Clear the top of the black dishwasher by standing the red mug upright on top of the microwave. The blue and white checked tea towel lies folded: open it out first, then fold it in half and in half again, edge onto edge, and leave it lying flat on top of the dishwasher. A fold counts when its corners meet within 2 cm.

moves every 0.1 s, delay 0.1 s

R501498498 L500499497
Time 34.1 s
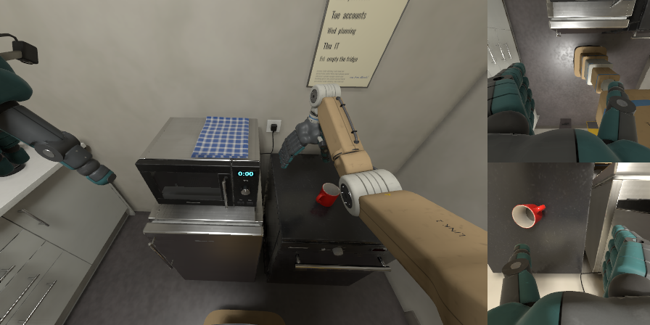C542 R563617388500600500400500502156t500404681i543593684m514593684r486593684l457593684e571578309 L415547296500600500600501498156t500597680i543407683m514407683r486407683l457407683e371482225 E502542

R501496498 L500496497
R501489498e498486503 L500489497e505485500
R501480498e498477503 L500481496e504477501
R501473499e498471503 L500475496e507470500
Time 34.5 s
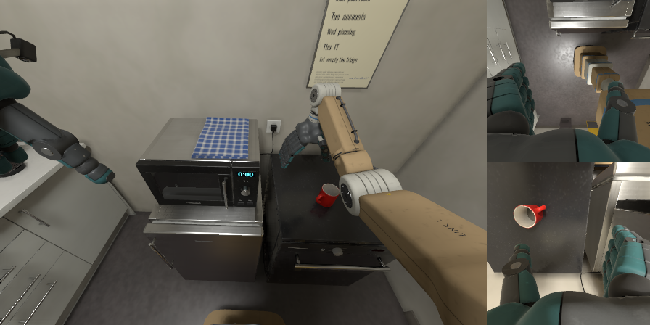C542 R563616387500600500400500502156t500404681i543593684m514593684r486593684l457593684e571580309 L415546296500600500600500498156t500597680i543407683m514407683r486407683l457407683e372482224 E502542

R501474498e498472503 L500474496e510468498
R501475498e498473503 L500475497e509469499
R501478498e498474503 L500478498e507472501
R501483498e497477502 L500484498e502477503
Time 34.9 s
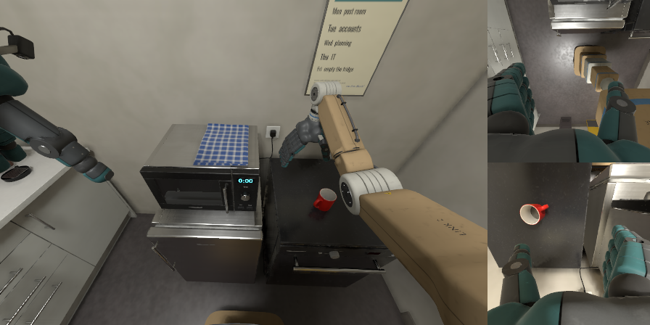C542 R562615388500600500400500502156t500404681i543593684m514593684r486593684l457593684e571579310 L415545296500600500600500498156t500597680i543407683m514407683r486407683l457407683e373481224 E502542

Re497485501 L500491497e501485504
hold
R501500498
hold
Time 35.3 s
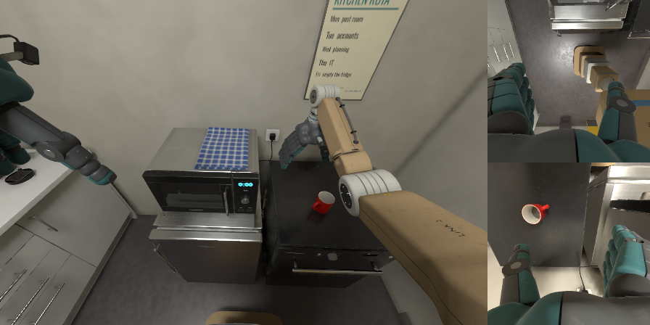C542 R562617388500600500400500502156t500404681i543593684m514593684r486593684l457593684e571578309 L415547296500600500600500498156t500597680i543407683m514407683r486407683l457407683e371481225 E502542

hold
hold
L500499497
L502500498500500498500
